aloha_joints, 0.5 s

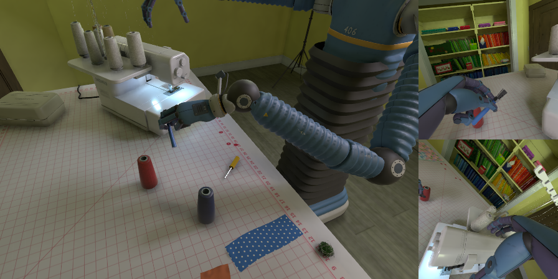R joints 92 41 -72 97 -116 87 -128, 810 -189 383, 0 0 -100, 100 0 0, 116, tips 15 -27 139, 23 111 142, 6 111 142, -11 111 137. L joints 41 26 -28 96 33 -54 52, 897 136 165, 34 -58 -74, -94 -18 -29, 8, tips 17 -49 143, 24 -72 142, 5 -72 142, -9 -28 61. Torso joints 475. Camera 1022 726 581, -29 -72 -63, -93 38 0
[0.719, 0.455, -0.493, 1.668, 0.576, -0.947, 0.906, 0.07, 0.017, -0.049, 0.143, 0.024, -0.072, 0.142, 0.005, -0.072, 0.142, -0.009, -0.028, 0.061, 1.610, 0.715, -1.260, 1.690, -2.030, 1.517, -2.226, 1.00, 0.015, -0.027, 0.139, 0.023, 0.111, 0.142, 0.006, 0.111, 0.142, -0.011, 0.111, 0.137, 0.475]

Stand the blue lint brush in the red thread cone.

[0.671, 0.398, -0.401, 1.659, 0.484, -0.866, 1.030, 0.00, 0.018, -0.054, 0.142, 0.023, -0.070, 0.142, 0.006, -0.069, 0.141, -0.009, -0.028, 0.061, 1.610, 0.715, -1.260, 1.690, -2.030, 1.517, -2.226, 1.00, 0.015, -0.027, 0.139, 0.023, 0.111, 0.142, 0.006, 0.111, 0.142, -0.011, 0.111, 0.137, 0.475]
